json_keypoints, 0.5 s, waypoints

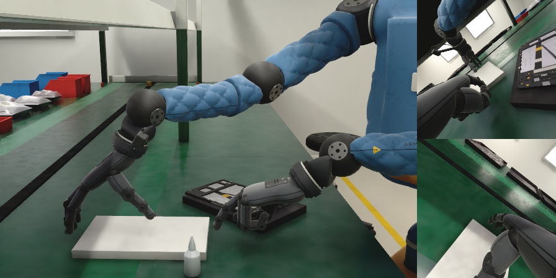R 718 -378 39, -8 16 -98, 69 -71 -17, 96, tips 17 -28 115, 31 120 114, 6 122 115, -20 122 111. L 547 -187 18, 16 -19 -97, -63 74 -25, 0, tips 35 -77 95, 30 -110 120, 6 -40 65, -13 -37 59. Camera 1128 300 380, -68 -70 -23, -71 70 -1
{"right": {"points": [727.5, -397.3, 157.3, 677.7, -337.1, 49.3, 757.4, -418.9, 29.2], "thumb": [16.7, -27.7, 114.9], "index": [30.7, 120.2, 114.3], "middle": [5.6, 121.5, 115.5], "ring": [-19.5, 121.7, 111.5]}, "left": {"points": [528.1, -164.8, 134.1, 541.0, -180.0, 15.3, 553.5, -194.8, 20.2], "thumb": [35.5, -77.2, 94.5], "index": [29.5, -110.2, 120.3], "middle": [5.6, -40.2, 64.7], "ring": [-13.0, -37.1, 59.3]}}

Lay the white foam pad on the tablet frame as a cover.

{"right": {"points": [726.4, -396.1, 158.2, 676.7, -335.9, 50.1, 756.5, -417.7, 30.1], "thumb": [16.8, -28.0, 115.0], "index": [30.5, 120.3, 114.5], "middle": [5.6, 120.9, 115.4], "ring": [-19.6, 122.2, 111.2]}, "left": {"points": [528.6, -163.7, 134.4, 541.4, -178.8, 15.6, 554.0, -193.8, 20.6], "thumb": [35.4, -77.3, 94.5], "index": [29.5, -110.1, 120.3], "middle": [5.6, -40.2, 64.6], "ring": [-12.5, -37.2, 59.2]}}
